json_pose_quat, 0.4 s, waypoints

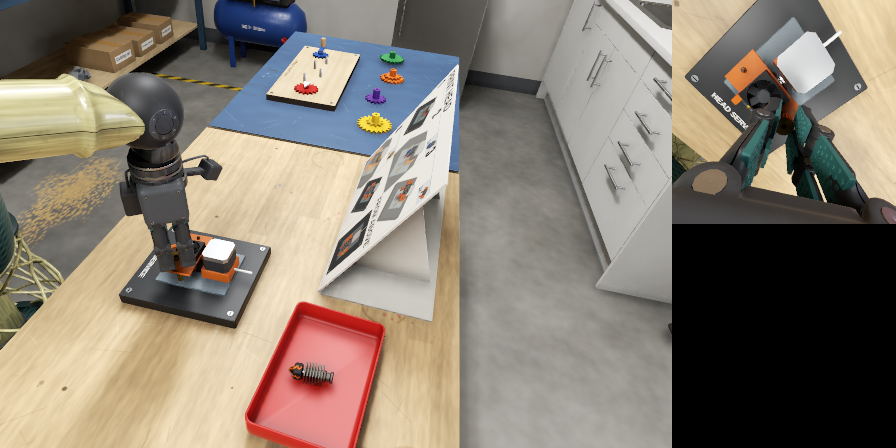R 644 92 88, -1 0 -100, 73 -68 -1, 17. Camera 1025 -255 573, -26 71 -65, 91 41 8
{"arm": {"position": [0.644, 0.092, 0.088], "rotation": [0.003, -0.916, -0.401, 0.002], "gripper": 0.017}}

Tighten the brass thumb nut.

{"arm": {"position": [0.644, 0.092, 0.087], "rotation": [0.004, -0.996, -0.091, 0.001], "gripper": 0.000}}
